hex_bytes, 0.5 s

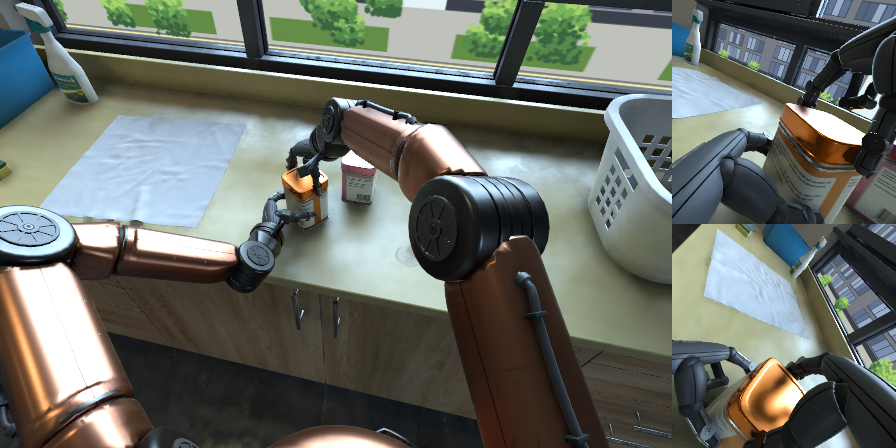R -63 521 566, -4 100 -2, -63 -1 78, 76, tips 13 -4 104, 20 85 105, 5 85 105, -8 35 48. L -75 583 555, 73 34 59, 63 0 -78, 67, tips 14 0 105, 20 -80 105, 5 -80 105, -8 -37 47. Camera 1483, 0 76 65, 100 0 0

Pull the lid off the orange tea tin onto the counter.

8067F97A48008008003E180080080080080080080080080080080C7F67EC7F980980080080059D80F7E7800800800800800800800800800800
